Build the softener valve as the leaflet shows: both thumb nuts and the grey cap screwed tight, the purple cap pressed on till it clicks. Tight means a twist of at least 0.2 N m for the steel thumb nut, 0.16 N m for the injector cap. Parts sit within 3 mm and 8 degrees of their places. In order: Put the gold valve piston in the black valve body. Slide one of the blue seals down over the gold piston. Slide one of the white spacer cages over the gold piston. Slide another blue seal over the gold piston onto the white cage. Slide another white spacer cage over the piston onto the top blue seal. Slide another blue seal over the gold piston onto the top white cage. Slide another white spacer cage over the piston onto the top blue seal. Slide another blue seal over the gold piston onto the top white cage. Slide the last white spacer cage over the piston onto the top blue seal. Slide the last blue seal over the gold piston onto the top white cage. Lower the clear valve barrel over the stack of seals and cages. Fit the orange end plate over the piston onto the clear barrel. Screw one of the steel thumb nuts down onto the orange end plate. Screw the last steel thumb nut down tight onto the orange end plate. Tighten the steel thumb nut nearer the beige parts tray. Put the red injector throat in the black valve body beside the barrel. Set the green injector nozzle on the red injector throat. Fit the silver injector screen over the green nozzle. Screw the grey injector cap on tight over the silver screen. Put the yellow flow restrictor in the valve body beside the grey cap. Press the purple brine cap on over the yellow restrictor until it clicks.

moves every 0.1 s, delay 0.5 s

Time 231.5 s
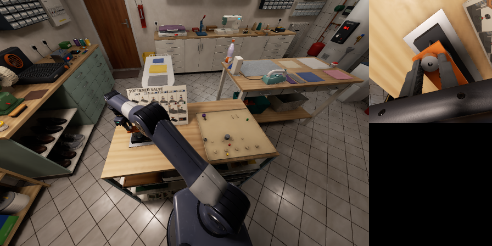C549 R409657375500600500538500593025e471579321 E492549

R500499502501557500500
R500499502501558500500
R500499502501558500500
R501499502501558500500
R501499502501558500500
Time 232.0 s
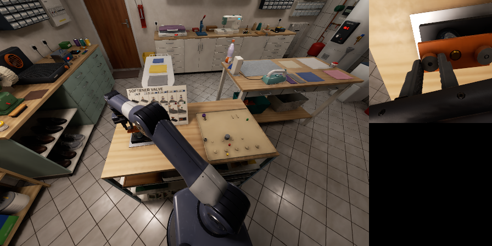C549 R409657375500600499600500510025e471579321 E492549

R501499501501557500500
R501499501501557500500
R501499501501558499500
R501499501501550499500
R501499500501528500500
